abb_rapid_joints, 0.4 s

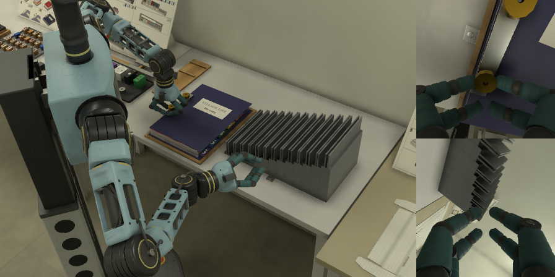R joints -9 64 -44 133 -60 -45 62, 442 -181 170, 96 23 -14, -5 65 76, 9, tips 19 -13 131, 19 13 131, -19 13 131, -19 -13 131. L joints 14 78 -51 134 55 -73 -158, 287 275 44, 0 0 -100, 83 -56 0, 19, tips 19 17 109, 19 -18 109, -19 -11 106, -19 11 105. Torso joints 750. Base. Camera 105 -1153 1211, 16 72 -67, 96 -27 -7
T_ROB_R: MoveAbsJ [-9.5,63.6,-43.8,132.6,-60.2,-45.0,62.1], vmax, fine, tool0;
T_ROB_R: g_MoveTo 9.2;
T_ROB_R: Set_thumb [18.5,-12.6,130.9];
T_ROB_R: Set_index [18.6,12.8,130.8];
T_ROB_R: Set_middle [-18.6,13.0,130.8];
T_ROB_R: Set_ring [-18.6,-12.9,131.1];
T_ROB_L: MoveAbsJ [13.9,78.2,-51.1,134.2,54.7,-73.5,-158.2], vmax, fine, tool0;
T_ROB_L: g_MoveTo 19.0;
T_ROB_L: Set_thumb [18.6,17.5,108.9];
T_ROB_L: Set_index [18.6,-17.7,108.9];
T_ROB_L: Set_middle [-18.6,-10.8,105.8];
T_ROB_L: Set_ring [-18.6,10.7,105.0];
Set_torso [750.0];
Set_base [0.0,0.0,0.0];

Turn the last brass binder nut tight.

T_ROB_R: g_MoveTo 9.1;
T_ROB_R: Set_thumb [18.5,-12.1,130.5];
T_ROB_R: Set_index [18.6,12.2,130.8];
T_ROB_R: Set_middle [-18.6,13.1,130.8];
T_ROB_R: Set_ring [-18.6,-12.3,130.7];
T_ROB_L: MoveAbsJ [14.2,79.0,-51.6,134.4,55.1,-72.9,-165.4], vmax, fine, tool0;
T_ROB_L: g_MoveTo 5.2;
T_ROB_L: Set_thumb [18.6,17.5,108.4];
T_ROB_L: Set_index [18.6,-17.3,108.5];
T_ROB_L: Set_middle [-18.6,-11.3,106.0];
T_ROB_L: Set_ring [-18.6,10.5,104.8];
Set_base [0.1,0.1,0.0];
